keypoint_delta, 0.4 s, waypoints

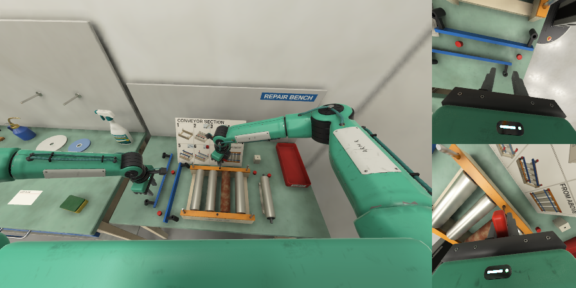R 27 661 434, 0 100 0, 56 0 83, 15. L -295 642 276, 1 100 0, -7 1 -100, 37. Base. Camera 1674, 0 76 65, 100 0 0

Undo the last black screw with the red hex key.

R496489499502500525502500474 L500500500 B500500500
